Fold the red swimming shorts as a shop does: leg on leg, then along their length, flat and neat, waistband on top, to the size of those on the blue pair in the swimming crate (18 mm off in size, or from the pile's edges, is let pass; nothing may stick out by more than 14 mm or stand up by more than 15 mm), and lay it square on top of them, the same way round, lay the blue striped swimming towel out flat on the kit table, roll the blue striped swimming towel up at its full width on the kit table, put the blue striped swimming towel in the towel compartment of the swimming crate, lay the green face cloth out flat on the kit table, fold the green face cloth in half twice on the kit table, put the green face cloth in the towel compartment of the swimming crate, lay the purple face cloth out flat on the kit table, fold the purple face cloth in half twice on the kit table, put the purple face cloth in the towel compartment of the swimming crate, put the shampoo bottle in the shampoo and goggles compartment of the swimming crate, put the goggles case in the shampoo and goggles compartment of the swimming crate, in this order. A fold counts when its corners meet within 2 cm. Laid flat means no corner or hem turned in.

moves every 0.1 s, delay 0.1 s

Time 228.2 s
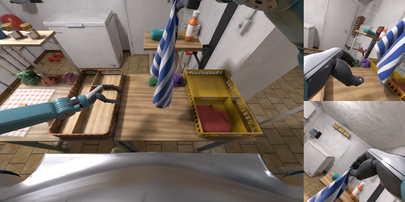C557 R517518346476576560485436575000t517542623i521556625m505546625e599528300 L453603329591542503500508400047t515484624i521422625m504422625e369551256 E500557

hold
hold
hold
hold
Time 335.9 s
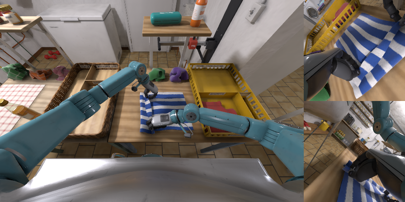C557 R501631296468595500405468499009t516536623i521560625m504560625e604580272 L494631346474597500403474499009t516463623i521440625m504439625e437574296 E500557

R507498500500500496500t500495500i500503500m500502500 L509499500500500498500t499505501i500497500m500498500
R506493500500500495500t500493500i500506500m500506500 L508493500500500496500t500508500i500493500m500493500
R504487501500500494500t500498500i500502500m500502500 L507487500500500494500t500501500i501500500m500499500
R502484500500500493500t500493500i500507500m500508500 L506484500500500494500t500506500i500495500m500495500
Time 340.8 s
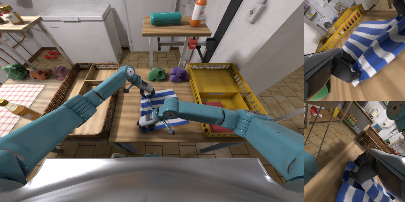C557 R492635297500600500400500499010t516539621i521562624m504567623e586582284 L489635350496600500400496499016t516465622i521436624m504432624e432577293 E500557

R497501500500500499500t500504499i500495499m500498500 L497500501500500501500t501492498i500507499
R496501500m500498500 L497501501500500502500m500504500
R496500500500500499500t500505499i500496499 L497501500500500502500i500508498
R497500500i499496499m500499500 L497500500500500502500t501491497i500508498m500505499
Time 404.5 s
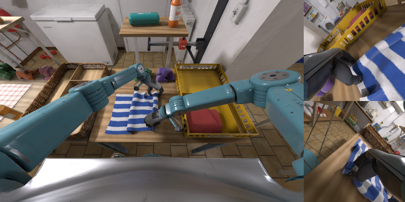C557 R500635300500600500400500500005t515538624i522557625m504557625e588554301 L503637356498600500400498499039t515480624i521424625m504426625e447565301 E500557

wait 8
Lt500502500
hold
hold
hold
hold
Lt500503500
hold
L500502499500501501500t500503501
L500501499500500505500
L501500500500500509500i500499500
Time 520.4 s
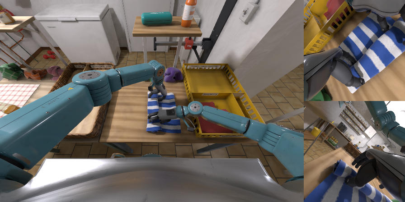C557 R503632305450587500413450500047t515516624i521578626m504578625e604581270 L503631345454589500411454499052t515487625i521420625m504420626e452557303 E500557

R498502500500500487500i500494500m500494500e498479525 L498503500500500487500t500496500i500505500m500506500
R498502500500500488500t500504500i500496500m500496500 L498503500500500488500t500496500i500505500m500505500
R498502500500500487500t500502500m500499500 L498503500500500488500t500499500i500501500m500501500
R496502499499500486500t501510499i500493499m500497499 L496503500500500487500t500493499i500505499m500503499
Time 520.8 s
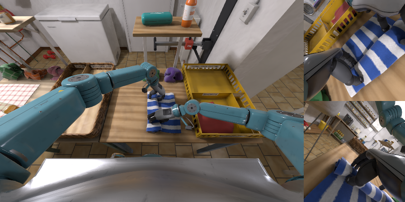C557 R504633305467594500406467500036t515520624i521571626m504571626e603573279 L503633345470595500405470499041t515482625i521426625m504426626e442561303 E500557

R495502500499500484500t501513498i500492498m500496499 L495502500500500485500t500489498i500507499m500504499
R494502500500500484500t501508498i500496499m500497499 L494503500500500485500t500493499i500505499m500503499
R495502501500500485500t499497501i500502501m500501501 L494503500500500486500t500500501i500500501m500501500
R498502500500500490500i500505501 L497503500500500491500t500499500i499500500
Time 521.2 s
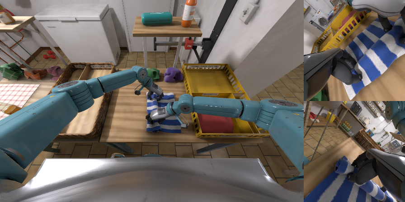C557 R502634305488599500401488500022t516530623i521565624m504568625e598570287 L502634345490600500400490499029t515475623i521431625m504430625e433566300 E500557

Rt499498501i500500501m500498501 L499502500t501492498i499505499m500503499
R502501500500500500500t500503500i500498500m500499500 L500501500499500499500t501485496i499511497m500506498
Rt501511497i500492498m500496498 Lt501484496i500511498m500506499
R502501500500500501500t502518495i499488497m500494498
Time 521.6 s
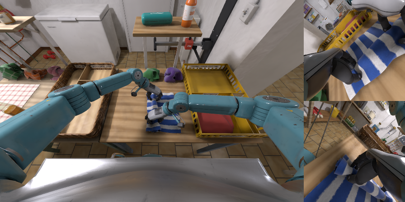C557 R503634305496600500400496500025t515527624i521566625m504567625e595569289 L502634345499600500400499499019t516469622i520436624m504433624e430569299 E500557

Rt502518495i499488497m500494498 Lt501489498i500506499m500504500
Rt502514496 Lt501489497i500507498m500504499
Ri500490497m500496499 Lt501489497i500507498m500505499
Rt502509497m500495499 Lt501488496i500508498m500505499
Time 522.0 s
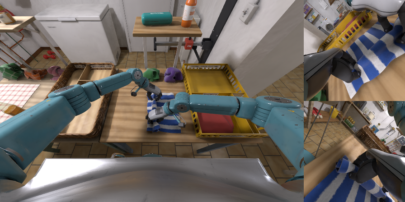C557 R503634305495600500400495500011t515538622i521563625m504564624e596569289 L502634345499600500400499499013t516465623i521438624m504436624e430569299 E500557

Ri500490497
Rt501508498i499489497 Li499508498m500504499
L500502501
Rm501495498 Lt500488496m500504499
R501502500t502509497i500488496m501494498 Li500508498
R500498500500500499500 L500498501t501487496
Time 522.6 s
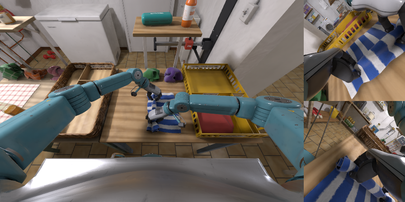C557 R503634305495600500400495500008t515539621i520562625m504563625e596569289 L502634345499600500400499499010t516465623i520440624m504439624e430568299 E500557

R499493500500500498500 L499492502501500500500
R497489499500500497500 L498488502i500509497m500504499
R495487499500500497500t501510497 L498487501500500499500t500487496e492492503
R494486499 L497486501m501504499
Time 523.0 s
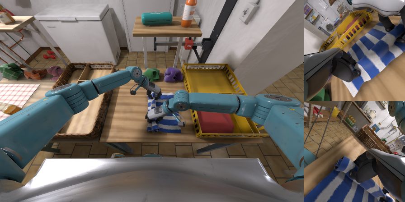C557 R502631305499600500400499500008t516539622i521561625m505562625e595568290 L501631345499600500400499499008t517463623i521441624m504440624e428567299 E500557

R493486500 L495486501i499509497
R492485500 L494486500m500504499
R492485499i499488496m500495498 L492486501t500487495
R490486499499500500500 L490486501m500504499
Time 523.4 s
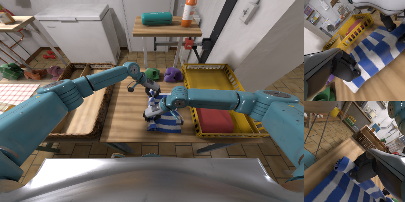C557 R499624305500600500400500500008t516539622i521561625m505562625e593566292 L499625345500600500400500499007t517463623i521441624m504441624e424564300 E500557

R490487499e492493508 L489486500i500510497
R493491500 L492490500
R497496499 Lt500486495m500504498
Lm500505498
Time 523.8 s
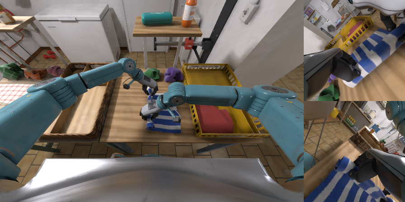C557 R496620304500600500400500500008t515539622i521561625m504562625e590564295 L496620345500600500400500499007t517463623i522441625m504441624e420562300 E500557

L500500501
hold
R500500500
hold
hold
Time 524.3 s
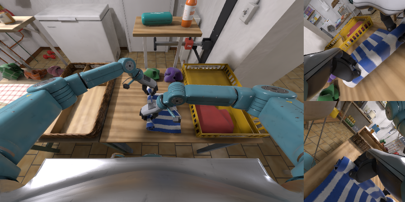C557 R496620304500600500400500500008t515539622i521561625m504562625e590564295 L495620345500600500400500499007t517463623i522441625m504441624e420562300 E500557

R493505500500500504500 L494505500500500504500
R487510500500500508500 L487510500500500508500
R486512500500500510500 L486512500500500509500
R488512500501500510500 L488512500500500510500i499510497
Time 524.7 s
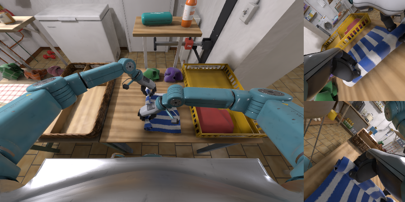C557 R492623304493600499400493500008t515539622i521561625m504562625e590566294 L492622345493600500400493499007t517464623i522442625m504442624e420561300 E500557

R490512499501500512500 L491513500500500513500
R493513499500500513500t502511496m500494498 L493514500500500515500t500485495
R496513500500500514500 L496512500500500517500
R498512500500500514500 L498511500500500517500
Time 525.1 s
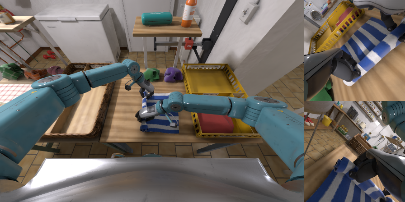C557 R488628304476597500403476500007t515539622i521561625m504562625e590572290 L487628345474597500403474499007t516464623i522442625m504442624e424560302 E500557

R501509500500500513500 L501509501500500514500t501484494i499510496
R504507500500500510500 L504508500500500511500
R507506500500500509500 L508507500500500510500m501505499
R510506500500500509500e510512481 L511506500501500510500
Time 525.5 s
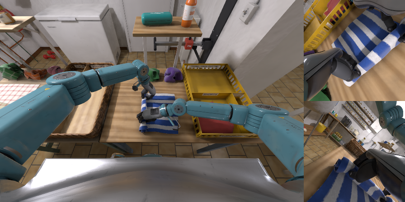C557 R488631304460592499408460500007t515539622i521561625m504562625e593576285 L487631345456590499410456500006t517464624i521443624m504442624e434559304 E500557

R515505500500500509500 L514505500501500510500
R516503500501500508500 L515503500500500509500
R511501499501500505500 L511502500500500505500t500483494
L505501500
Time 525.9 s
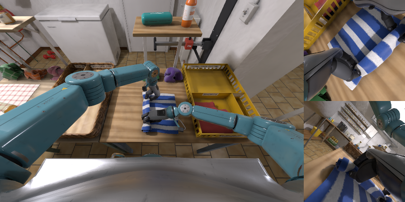C557 R493633304449586500414449500007t515539622i521561625m504562625e597581276 L493633345444583499417444499006t517464624i521443624m505443624e447558304 E500557

hold
hold
hold
R499499500500500496500t501509497m500495498 L500499500500500495500
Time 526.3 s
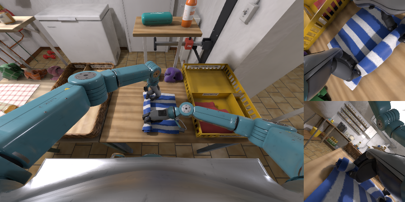C557 R493633304449586500414449500007t515539622i521561625m504562625e598582274 L493633345444583500417444499006t517464624i521443624m505443624e449558303 E500557

R499498500500500491500t501508497i500489496 L499498500500500489500t500488496i499506498m500502499
R499498501500500489500t501504499i500493497m500497498 L498497500500500486500t499498499i500499500m500497500e472501503
R500497501500500489500t500496501i500499499m500500499 L499497499500500486500t498503501i500496501m500495501
R500496501499500489500t500486502i500508500m500508500e495474526 L501496499500500487500t498510501i500491501m500490501
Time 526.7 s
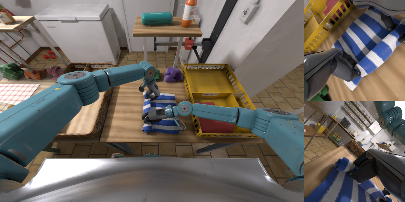C557 R494632305460592500408460500008t515538622i521561625m504562625e598576281 L493632345457590500410457499009t517465624i521440625m504441625e442559304 E500557

R500496501499500488500t500491502i500504500m500503500 L500496499499500487500t498513500i500489500m500488500
R499496502500500488500t500487501i500508500m500507500 L499497498499500486500t499512500m500492500
R499496502500500488500t500496500i500503500m500502500 L498496498500500485500t500502500i500500499m500501500
R498496502500500488500t500496500i500504500m500504500 L497496497500500485500t501500500i499500500m500501500
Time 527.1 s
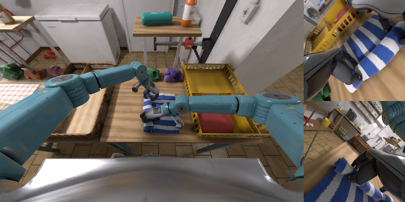C557 R494631305476597500403476499029t515525624i521568625m504568625e595567290 L494631344476597500403476499033t514478624i521430625m504430625e431561303 E500557

R498496503500500487500 L497496497500500486500m500499500
R497495504500500487500 L497497497500500486500i500498500
R498496504500500487500t500498500i500502500m500502500 L498497497500500486500t500501500m500498500
R498496503500501488500 L498497497500500485500
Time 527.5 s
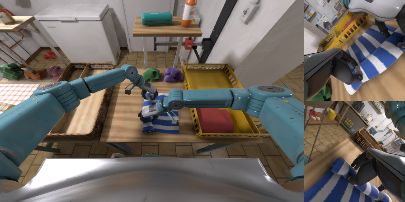C557 R494629307494600500400494499033t515523624i521571625m504571625e589564295 L494629343497600500400497499032t515477624i521430625m504430625e422565299 E500557

R499496503500500488500 L498497497500500486500i500499500
R503498502500500491500 L503498498500500490500
R509500501500500495500 L509500498500500494500
R512501500499500497500 L512501499500500497500
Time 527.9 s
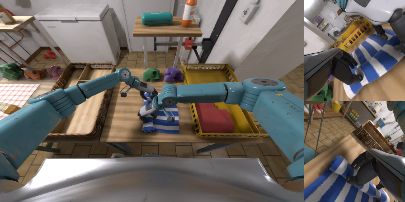C557 R495628307509600500400509500036t515522624i521572625m504572625e584560300 L495628342514599501401514499033t515477624i521429625m504429625e417570294 E500557

R512501501499500497500 L512501499500500497500
R511501501500500497500 L512501499500500497500
R512501501500500496500 L511501499500500497500m500499500
R512501501500500496500 L512501499500500497500
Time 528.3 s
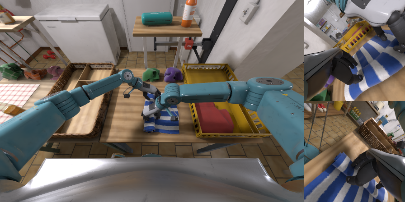C557 R500628308513599500401513500036t515522624i521572625m504572625e586559299 L500628342519598500402519499033t515478624i521429625m504429625e419572294 E500557

R512501501500500497500 L512501499500500497500
R511501500500500497500 L511501499500500497500e507501501
R511501501500500497500 L511501499500500497500e506501501
R507500501 L507500500500500498500
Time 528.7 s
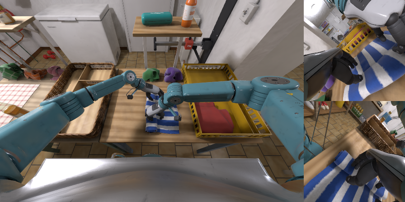C557 R505629308518598500402518500036t515522624i521572625m504572625e588558299 L505629341523597500403523499034t515478624i521429625m504428625e422573294 E500557

L502501500
hold
hold
R499499500500500505500e505498498 L499498500500500505500
R498497499500500510500 L498496501500500510500
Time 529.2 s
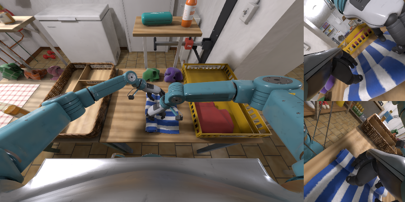C557 R507629308519598500402519500036t515522624i521572625m504572625e589557299 L507629341524597500403524499034t515478624i521429625m504428625e423573294 E500557

R498496499500500512500 L498495502500500512500
R495497498500500510500 L496496502500500511500t500501500i500499500
R484499496500500502500 L483499504500500503500
R471502493500500494500t500499500i500501500m500501500 L470502507500500494500t500502500i500498500m500499500
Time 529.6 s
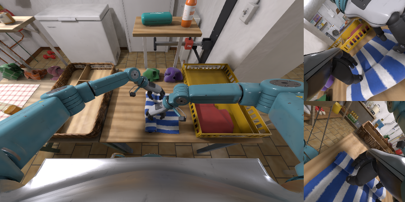C557 R505627308505600500400505500036t515522624i521572625m504572625e594558296 L505627342509600500400509499034t515478624i521429625m504428625e424568298 E500557

R463503491500500489500 L462504509499500490500
R465504491500500488500 L464505509500500490500m500499500
R479508495500500489500t500499500 L478509506500500491500m500499500
R492512498500500490500t500498500i500501500m500501500 L491513503500500491500t500501500i500499500m500499500
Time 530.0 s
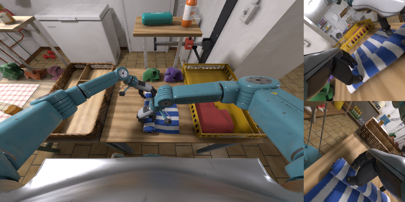C557 R492629304517599500401517500037t515521624i521573625m504573625e577560302 L492629345520598500402520499037t515479624i521427625m504427625e416571293 E500557

R498514499500500491500 L498515502500500491500
R499514498500500491500 L499514501500500492500
R499509499 L500509500
hold
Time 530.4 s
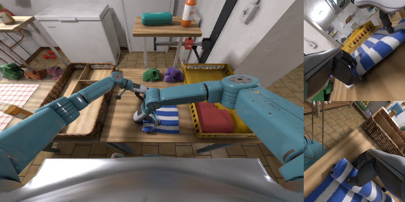C557 R490634304531595499405531500040t515519624i521574625m504574625e567561303 L489634346532595500405532500038t515480624i521426625m504427625e418577290 E500557

L500502500500500500500t500501500m500499500
hold
Rt501501500
Rt501502500i500499500m500499500 Lt500499500i500502500m500501500
